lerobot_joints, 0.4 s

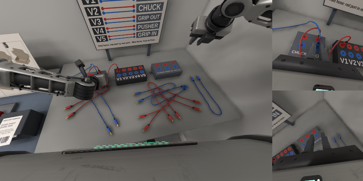R joints 99 64 -91 114 64 -80 -113, 509 -302 227, 55 -15 -82, -26 -97 0, 24. L joints 89 43 -126 127 9 -81 -62, 463 187 78, 82 12 -56, 14 -99 0, 12. Torso joints 420. Base. Head -3 57. Camera 110 -4 459, 54 -3 -84, -6 -100 0
{"right_j1.pos": 98.6, "right_j2.pos": 63.9, "right_j3.pos": -91.3, "right_j4.pos": 114.4, "right_j5.pos": 64.1, "right_j6.pos": -80.2, "right_j7.pos": -112.6, "right_grip.pos": 21, "left_j1.pos": 89.1, "left_j2.pos": 43.0, "left_j3.pos": -126.2, "left_j4.pos": 127.5, "left_j5.pos": 9.3, "left_j6.pos": -81.5, "left_j7.pos": -61.8, "left_grip.pos": 11, "t1.pos": 419.6, "forward.pos": 0.0, "left.pos": 0.0, "turn_left.pos": 0.0, "pan.pos": -3.4, "tilt.pos": 57.3}

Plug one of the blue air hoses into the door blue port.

{"right_j1.pos": 98.6, "right_j2.pos": 63.8, "right_j3.pos": -91.3, "right_j4.pos": 114.3, "right_j5.pos": 64.1, "right_j6.pos": -80.1, "right_j7.pos": -112.6, "right_grip.pos": 21, "left_j1.pos": 87.4, "left_j2.pos": 42.3, "left_j3.pos": -126.7, "left_j4.pos": 126.2, "left_j5.pos": 7.4, "left_j6.pos": -81.4, "left_j7.pos": -60.7, "left_grip.pos": 0, "t1.pos": 419.5, "forward.pos": -0.1, "left.pos": 0.0, "turn_left.pos": 0.0, "pan.pos": -3.3, "tilt.pos": 57.2}
